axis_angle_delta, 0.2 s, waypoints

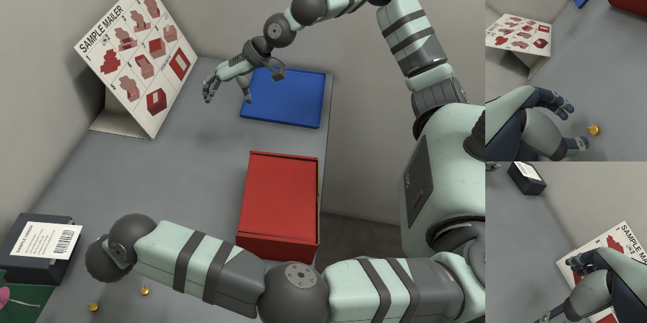R 545 -174 929, 8 2 -100, 96 26 8, 81, tips 13 -11 103, 18 88 105, 3 90 105, -11 90 102. L 633 202 817, 2 -4 -100, -37 93 -4, 36, tips 13 -15 104, 20 -64 105, 5 -64 105, -9 -34 55. Base. Camera 365 539 1504, 13 -67 -73, -98 -21 2

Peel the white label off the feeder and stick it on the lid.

right position: 0.0 0.0 0.0; gripper: 8.0; thumb: 0.0 0.0 0.0; index: 0.0 0.2 0.0; middle: 0.0 0.0 0.0; ring: 0.0 -0.1 0.0
left position: -0.3 0.1 1.9; rotation: -0.54 -0.21 0.82 2.7; gripper: 3.9; thumb: 0.0 0.2 0.0; index: 0.0 -0.1 0.0; middle: 0.0 -0.2 0.0; ring: 0.0 0.0 0.0
base: 0.0 0.0 0.0
